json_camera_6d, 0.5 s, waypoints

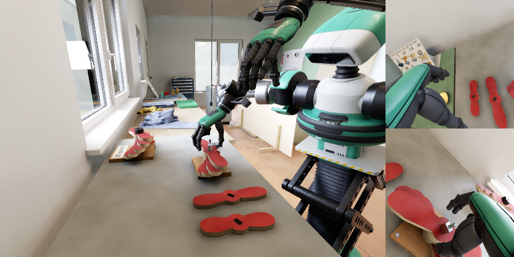R 63 61 703, 1 95 31, -96 10 -28, 70, tips 15 4 125, 24 89 126, 6 89 126, -10 40 63, -22 40 56. L 155 -103 432, 2 96 29, 84 -18 52, 96, tips 15 12 123, 21 -106 124, 4 -106 125, -13 -107 122, -28 -104 102. Base. Camera 362, -2 -96 -29
{"right": {"position": [0.063, 0.061, 0.703], "rotation": [0.296, 0.293, -0.909, -0.955, 0.097, -0.280], "gripper": 0.070, "thumb": [0.015, 0.004, 0.125], "index": [0.024, 0.089, 0.126], "middle": [0.006, 0.089, 0.126], "ring": [-0.010, 0.040, 0.063], "little": [-0.022, 0.040, 0.056]}, "left": {"position": [0.155, -0.103, 0.432], "rotation": [-0.550, -0.231, 0.803, 0.835, -0.177, 0.521], "gripper": 0.096, "thumb": [0.015, 0.012, 0.123], "index": [0.021, -0.106, 0.124], "middle": [0.004, -0.106, 0.125], "ring": [-0.013, -0.107, 0.122], "little": [-0.028, -0.104, 0.102]}, "base": [0.000, 0.000, 0.000]}

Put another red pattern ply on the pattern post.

{"right": {"position": [0.086, 0.051, 0.603], "rotation": [0.740, 0.191, -0.645, -0.672, 0.225, -0.705], "gripper": 0.070, "thumb": [0.015, 0.004, 0.125], "index": [0.024, 0.089, 0.126], "middle": [0.006, 0.089, 0.126], "ring": [-0.010, 0.040, 0.065], "little": [-0.022, 0.040, 0.059]}, "left": {"position": [0.155, -0.103, 0.432], "rotation": [-0.549, -0.232, 0.803, 0.835, -0.176, 0.521], "gripper": 0.096, "thumb": [0.015, 0.012, 0.123], "index": [0.021, -0.106, 0.124], "middle": [0.004, -0.106, 0.125], "ring": [-0.013, -0.107, 0.122], "little": [-0.028, -0.104, 0.102]}, "base": [0.000, 0.000, 0.000]}
